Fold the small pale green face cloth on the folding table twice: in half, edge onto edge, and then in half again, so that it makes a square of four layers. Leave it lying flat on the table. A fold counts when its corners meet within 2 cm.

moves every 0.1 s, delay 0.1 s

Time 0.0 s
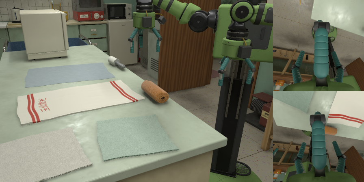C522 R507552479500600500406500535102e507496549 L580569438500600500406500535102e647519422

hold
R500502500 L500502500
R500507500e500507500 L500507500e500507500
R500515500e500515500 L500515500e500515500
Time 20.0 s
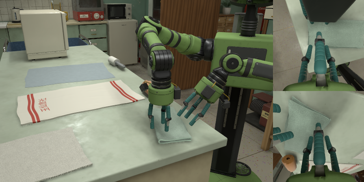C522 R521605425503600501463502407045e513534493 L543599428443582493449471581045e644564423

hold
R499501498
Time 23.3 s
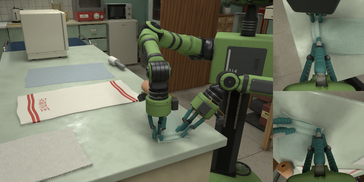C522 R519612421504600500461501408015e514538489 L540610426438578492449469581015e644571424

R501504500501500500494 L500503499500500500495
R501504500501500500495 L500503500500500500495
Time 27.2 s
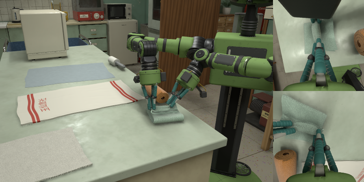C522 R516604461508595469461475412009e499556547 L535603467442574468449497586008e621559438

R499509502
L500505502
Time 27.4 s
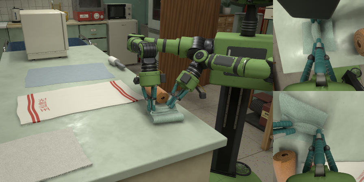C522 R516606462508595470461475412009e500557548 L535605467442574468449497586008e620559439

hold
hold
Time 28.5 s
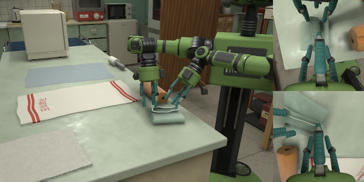C522 R515600465508595469461475412051e500560550 L538600471442575468449497586052e620557439

R487464497512500503500 L515466499513498486500e504487498
R486465494513500503530 L516467495515498485530e504488498
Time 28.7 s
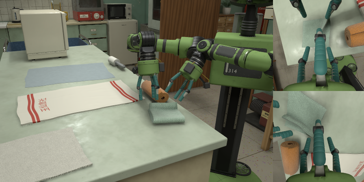C522 R514594466507596472461477411071e500556549 L540595472445578470448496585072e620554439

R484466492513500503500e503456469 L518469493515498484500
R483467492513500503511e505460468 L520470492515498484500e506482498
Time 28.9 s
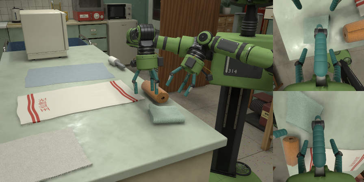C522 R512590465506597478461481410084e500549545 L542591472451583474447495585084e621552439

R482471490512500504500e506465468 L520474492514498485500e509478497
R483475490511500503500 L520477491513498487500e510476497
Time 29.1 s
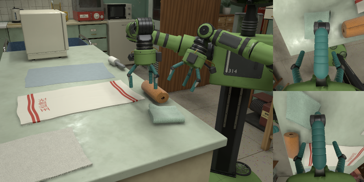C522 R509583464504599487461489408102e500542540 L546584470461590483445492583102e622550438

R485480490509500503500 L517482491511498489500e510479497
R487484492507500502500 L514486492509498491500e508484498
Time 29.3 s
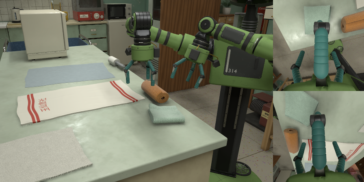C522 R506578462502600493462494408102e501537535 L549580468469594490443490582102e624546438

Le505490499
R495495497502500501500 L504496498
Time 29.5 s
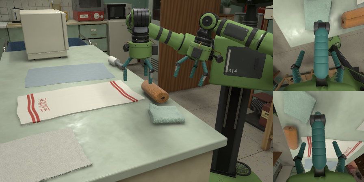C522 R504575461501600498462498408102e503533531 L552578467474596495442489581102e625542437

R498499499
hold
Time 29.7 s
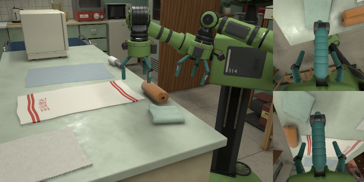C522 R503574460500600500462500408102e503532529 L553577466476597497441488580102e626541437

hold
hold
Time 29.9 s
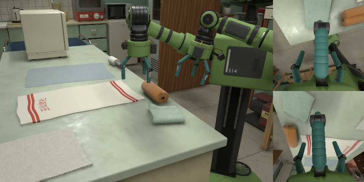C522 R502574460500600500462500408102e503532529 L553577466476597497441488580102e626541437

R500500500
hold
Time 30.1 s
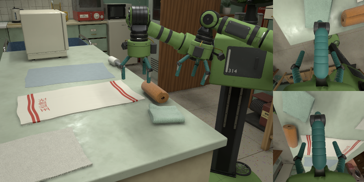C522 R502574460500600500462500408102e503532529 L553577466476597497441488580102e626541437

hold
hold
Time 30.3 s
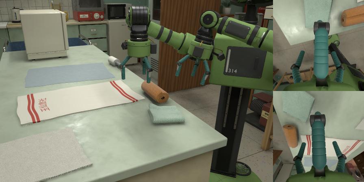C522 R502574460500600500462500408102e503532529 L553577466476597497441488580102e626541437

hold
hold
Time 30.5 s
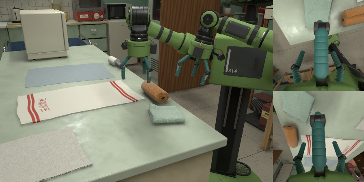C522 R502574460500600500462500408102e503532529 L553577466476597497441488580102e626541437

done
